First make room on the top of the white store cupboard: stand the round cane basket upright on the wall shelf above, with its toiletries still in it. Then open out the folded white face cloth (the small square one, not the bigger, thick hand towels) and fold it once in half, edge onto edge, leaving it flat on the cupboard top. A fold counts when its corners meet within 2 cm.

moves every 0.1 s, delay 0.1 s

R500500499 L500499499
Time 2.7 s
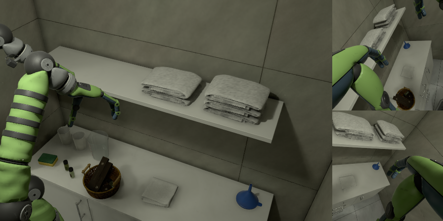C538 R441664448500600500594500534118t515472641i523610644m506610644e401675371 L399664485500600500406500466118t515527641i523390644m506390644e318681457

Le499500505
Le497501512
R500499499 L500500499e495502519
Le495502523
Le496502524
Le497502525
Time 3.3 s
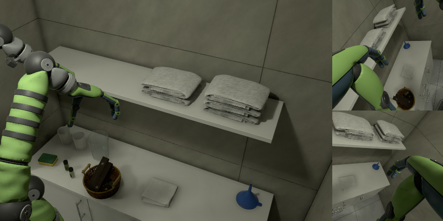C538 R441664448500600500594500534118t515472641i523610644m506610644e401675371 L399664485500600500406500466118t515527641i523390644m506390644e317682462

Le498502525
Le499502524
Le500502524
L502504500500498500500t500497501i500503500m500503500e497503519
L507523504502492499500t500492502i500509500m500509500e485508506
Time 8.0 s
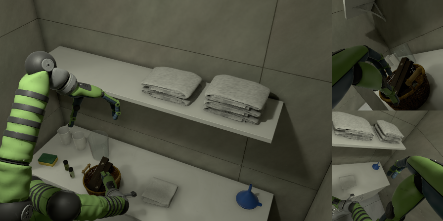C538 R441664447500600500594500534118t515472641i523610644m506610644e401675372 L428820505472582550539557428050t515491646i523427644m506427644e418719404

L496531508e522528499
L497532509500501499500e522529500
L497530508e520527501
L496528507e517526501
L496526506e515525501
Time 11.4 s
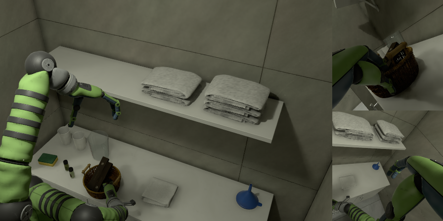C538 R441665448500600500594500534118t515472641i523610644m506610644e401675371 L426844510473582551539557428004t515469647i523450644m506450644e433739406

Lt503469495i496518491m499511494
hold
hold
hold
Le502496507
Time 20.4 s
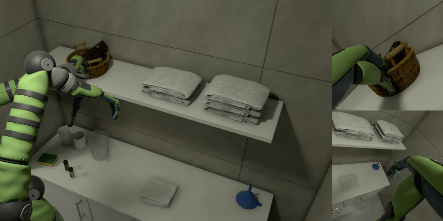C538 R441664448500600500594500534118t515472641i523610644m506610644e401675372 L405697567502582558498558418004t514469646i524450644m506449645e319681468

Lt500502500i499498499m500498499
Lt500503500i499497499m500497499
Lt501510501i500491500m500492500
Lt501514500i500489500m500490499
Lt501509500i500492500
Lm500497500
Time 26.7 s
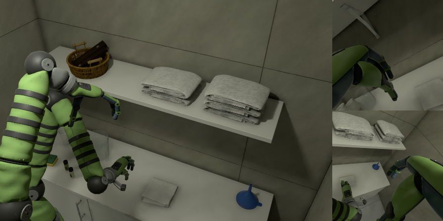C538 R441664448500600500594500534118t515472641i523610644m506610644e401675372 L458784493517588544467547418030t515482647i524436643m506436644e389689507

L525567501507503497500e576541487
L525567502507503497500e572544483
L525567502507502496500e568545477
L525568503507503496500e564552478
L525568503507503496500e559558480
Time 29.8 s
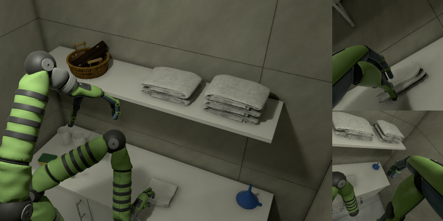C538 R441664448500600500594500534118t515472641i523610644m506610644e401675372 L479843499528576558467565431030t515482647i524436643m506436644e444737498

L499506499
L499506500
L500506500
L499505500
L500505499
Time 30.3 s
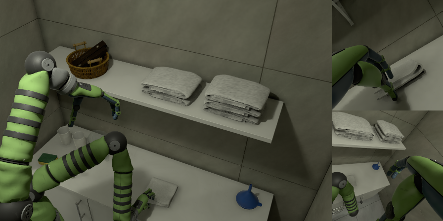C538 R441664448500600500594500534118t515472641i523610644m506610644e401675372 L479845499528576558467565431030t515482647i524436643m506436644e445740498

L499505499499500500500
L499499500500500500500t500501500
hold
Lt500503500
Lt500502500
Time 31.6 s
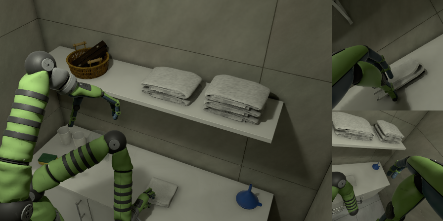C538 R441664448500600500594500534118t515472641i523610644m506610644e401675372 L480845500527577557467564430031t515483647i524436643m506436644e444739499

L504495509
L504495509
L504494509
L503495509
L503495509
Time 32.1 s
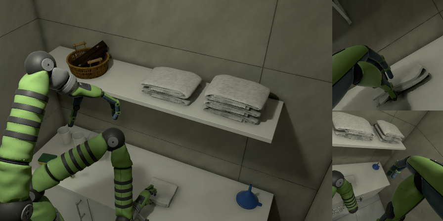C538 R441664448500600500594500534118t515472641i523610644m506610644e401675372 L481844504527577557467564430030t515482647i524436643m506436644e442737501

L504496509
L504496509
L505497509
L504497508
hold
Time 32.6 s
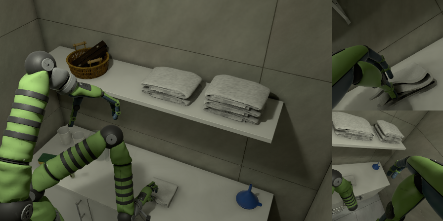C538 R441664448500600500594500534118t515472641i523610644m506610644e401675372 L483843508527577557467564430030t515482647i524436643m506436644e441735503

hold
hold
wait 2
L498500499501501500500t500499500i500501500m500502500
L498501498t500495500i500504501m500505500
L497502497501501499500m500505500
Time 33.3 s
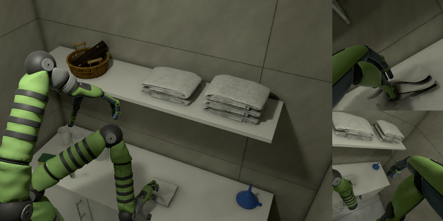C538 R441664448500600500594500534118t515472641i523610644m506610644e401675372 L484842510527577558467564430030t515482647i524437643m506437644e440734503

L498502496t500495500i500505500m500505500
L498502496t500495500i500506500m500505500
L498502496t500495500i500506500m500505500
L498502497t500496500i499506500m500506500
L497502497t500496500i499507500m500506500
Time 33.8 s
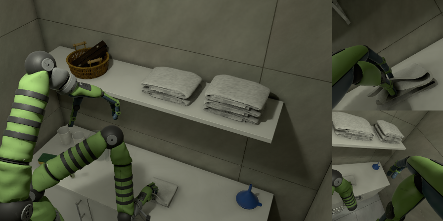C538 R441664448500600500594500534118t515472641i523610644m506610644e401675372 L483843509528576558467564431014t515474647i524445644m506445644e441736503

L498502497t500496499i500506499m500506499
L498501497i500506499m500506499
Lt500495499i500506499m500506499
Lt499500500i499507499
Lt500495500i499504498m500502498
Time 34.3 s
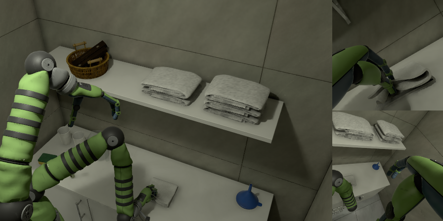C538 R441664448500600500594500534118t515472641i523610644m506610644e401675372 L483844508528576558467565431006t515472646i524451645m506451645e442737502

Lt500488500i498506497m500504498
Lt501482499i497509495m500505497
Lt501482499
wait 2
L501482503500500501500
L503465507498500502500
L506450514497500502500
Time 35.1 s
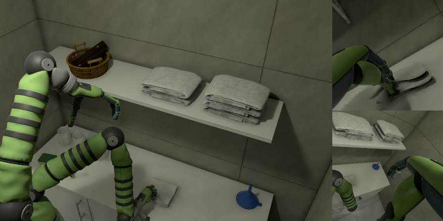C538 R441665448500600500594500534118t515472641i523610644m506610644e401675372 L483844508528577558467564431005t515472646i523452644m506451644e441736502

L508447520495500502500
L512451527494500503500
L515455533493500504500
L518462540491500504500
L519467544490500504500
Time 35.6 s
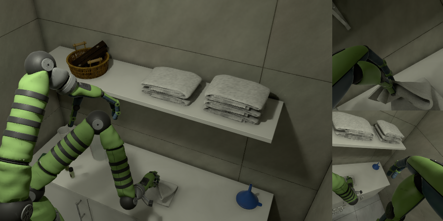C538 R441664448500600500594500534118t515472641i523610644m506610644e401675372 L487825516525581553464559427005t515472646i523452644m506451644e427717507

L521475548489500505500
L522482550489500505500
L523491552488501505500
L524499552488501505500
L523508552488500505500
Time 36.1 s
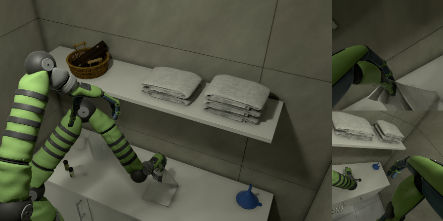C538 R441664448500600500594500534118t515472641i523610644m506610644e401675372 L495817534519590540461544419005t515472646i523453644m506452644e413708515

L522515550489500505500
L520524546490500504500
L518530542491501504500
L516537535492500503500e513535520
L513540530494500502500
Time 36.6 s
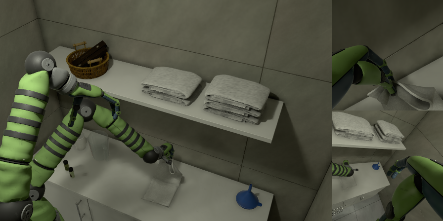C538 R441664448500600500594500534118t515472641i523610644m506610644e401675372 L504824553512596526458528414005t515472646i523453644m506452644e413715522

L509539520495500501500
L506535514
L503531508
L502527505499500500500
L501519502
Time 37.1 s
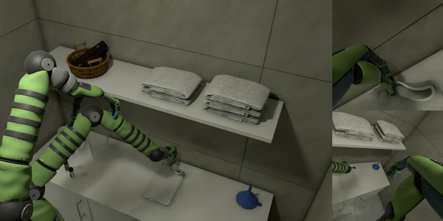C538 R441664448500600500594500534118t515472641i523610644m506610644e401675372 L508839562509598519457521412005t515472646i523453644m506452644e418728528

hold
hold
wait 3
Lt501484499i498508496m499504497
Lt500494500i500499498m500497499
Lt500506501i500487500m500487500
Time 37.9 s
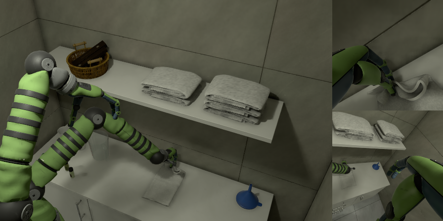C538 R441664448500600500594500534118t515472641i523610644m506610644e401675372 L508844563509598519457521412005t515472646i523453644m506452644e419731529

Lt500513500i500482500m500483500
Lt500515499i500483500m500485500
Lt500509499i500492500m500493500
Lt500502500
Lm500501500
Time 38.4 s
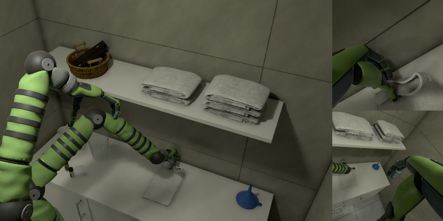C538 R441664448500600500594500534118t515472641i523610644m506610644e401675372 L508844563509598519457521412036t515484646i523433643m506433643e419731529

hold
Li500501500
hold
hold
L499494498
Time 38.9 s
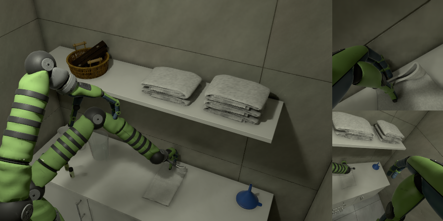C538 R441664448500600500594500534118t515472641i523610644m506610644e401675372 L508844563509598519457521412036t515484646i523434643m506434643e419731529

L497482494
L494471489500501501500
L491467485500504501500
L488472482500509502500
L485481480499514502500
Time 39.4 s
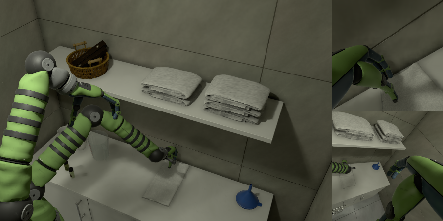C538 R441664448500600500594500534118t515472641i523610644m506610644e401675372 L507838561509598519456521412036t515484646i523434643m506434643e417726527

L482490479499518503500
L479495477499521503500
L478498476499523503500
L478498475498524503500
L478499475498524504500
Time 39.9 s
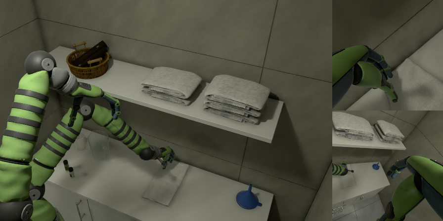C538 R441664448500600500594500534118t515472641i523610644m506610644e401675372 L500833553510598516436518425036t515484646i523434643m506434643e408717528

L478499476498524504500
L478500476498523504500
L478500476498523503500
L478499475498523503500
L478499476498524503500
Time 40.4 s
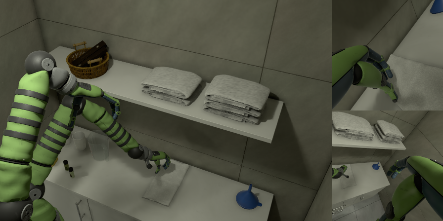C538 R441664448500600500594500534118t515472641i523610644m506610644e401675372 L492833543509599511415513450036t515484646i523434643m506434643e398712530

L478499476499524504500
L478500475499524504500
L478499476499523504500e478499509
L478500475498523503500
L479499476498523503500
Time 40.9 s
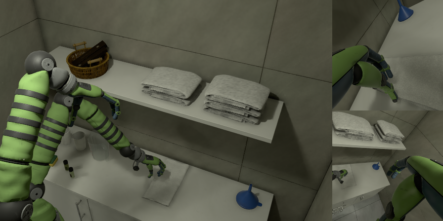C538 R441664448500600500594500534118t515472641i523610644m506610644e401675372 L483834533507600507402508480036t515484646i523434643m506434643e390709532

L479499476498524503500
L479499476498524504500
L478499476498524504500
L478500475498523504500
L479499476498523503500e498493494
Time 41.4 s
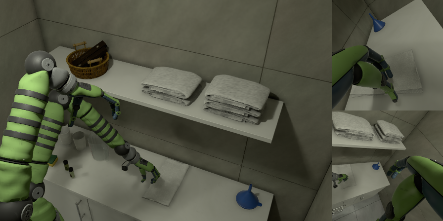C538 R441664448500600500594500534118t515472641i523610644m506610644e401675372 L474834524504600503401503513036t515484646i523434643m506434643e384708534

L482499478498521503500e502492492
L488499485e504493492
Le503496495
hold
hold
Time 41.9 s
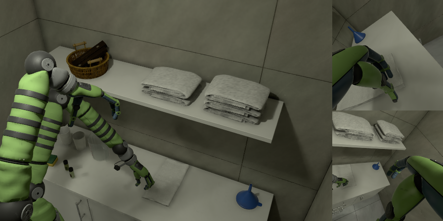C538 R441664448500600500594500534118t515472641i523610644m506610644e401675372 L468834517501600500407500537036t515484646i523434643m506434643e383706532

hold
L512509497501500501500
L523518495501501502500
L528525494
L524524495501500502500
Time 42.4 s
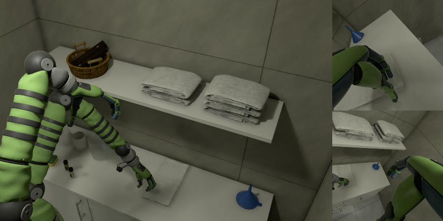C538 R441664448500600500594500534118t515472641i523610644m506610644e401675372 L472837516499600500407499537036t515484646i523434643m506434643e387708531

L514520497
L506517498
L501515499
L500513499
L500509499
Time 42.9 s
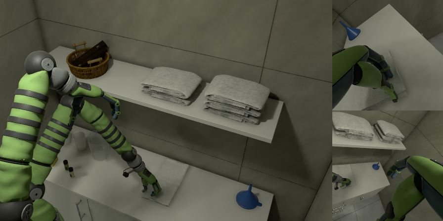C538 R441664448500600500594500534118t515472641i523610644m506610644e401675372 L476846515498600501407497537036t515484646i523434643m506434643e396714533

hold
hold
hold
L501500498500500501500t500497500i500502500m500502500
L503500497501500502500t500495500i500504500m500504500
L505500496501500503500t500495500m500504500
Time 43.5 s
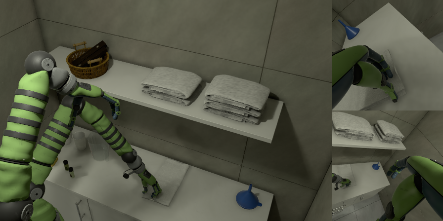C538 R441664448500600500594500534118t515472641i523610644m506610644e401675372 L477848515498600501407497537035t515484646i523434643m506434643e397717535

L505499496502500504500t500495500i500504500m500505500e524488476
L505499496502500506500t500495500i500504500m500504500e528487470
L505499496503500507500t500495500i500504501m500504501e531485465
L506499496503500508500t500495500i500504501m500504501e533487461
L506499497504500508500t500495499i500504500m500505500e534488458
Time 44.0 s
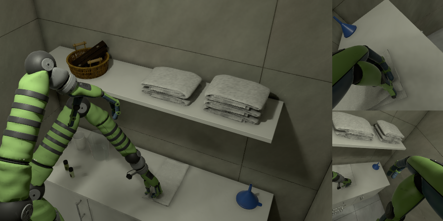C538 R441664448500600500594500534118t515472641i523610644m506610644e401675372 L478848514491600503408491537019t515476647i523441643m506441643e405713526

L506499497503500508500t500495500i500505500m500505500e531491460
L505499497503500506500t500495500i500505500m500505500e525494467
L503499498502500504500t500495499i500504500m500505500e516497478
Li500505500m500505500
L500499499501500501500t500495500i500505500m500505500
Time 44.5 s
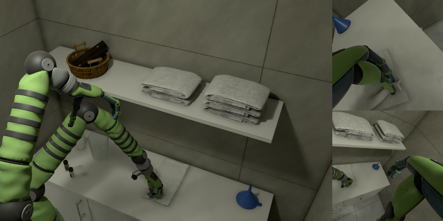C538 R441664448500600500594500534118t515472641i523610644m506610644e401675372 L480848514482598507409481537006t515469646i523449644m506449644e416709512

Lt499500500i500506500m500506500
Li500501499m500507499
Lt500499500m500507499
Lt500497500i499504498m500503498
Lt501491500i498508498m500504497
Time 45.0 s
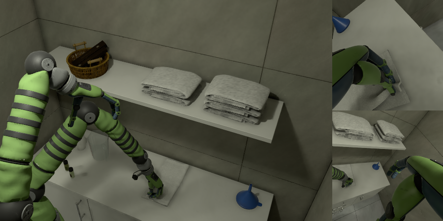C538 R441664448500600500594500534118t515472641i523610644m506610644e401675372 L480847514481598507409480536004t515471646i523451644m506453645e417709510

Lt501485499i498511496m499505496
Lt501483499i498510496m499506496
L500495498500500499500
L503480497499500496500
L507464495497500494500
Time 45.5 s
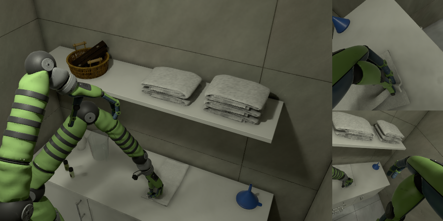C538 R441665448500600500594500534118t515472641i523610644m506610644e401675372 L481847514482598507409480536002t515471646i524454644m506454644e417709510

L514453491497501494500e480477493
L521451487498501495500e488478483
L530455483499501496500
L536461480499501497500
L541468477499502497500
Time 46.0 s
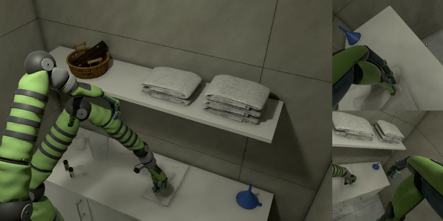C538 R441664448500600500594500534118t515472641i523610644m506610644e401675372 L488830509489599505408488538002t515470646i524454644m506454644e411701507

L544475475499502497500
L547483474499502496500
L548490474498502496500
L548499474498502496500
L548506474498502496500e530524491
